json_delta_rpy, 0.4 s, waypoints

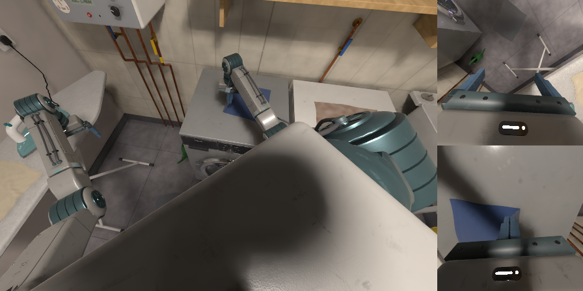R 598 -438 110, 0 0 -100, 66 75 0, 1. L 725 239 147, 0 0 -100, 0 100 0, 110. Camera 111 -38 744, 40 -27 -87, -56 -83 0

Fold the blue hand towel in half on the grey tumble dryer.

{"right": {"position": {"x": -77.2, "y": -62.6, "z": -6.0}, "rotation": {"roll": 0.0, "pitch": 0.0, "yaw": -20.7}, "grip": 0.03}, "left": {"position": {"x": -0.3, "y": -0.3, "z": 0.2}, "rotation": {"roll": 0.0, "pitch": -0.1, "yaw": 0.0}}}
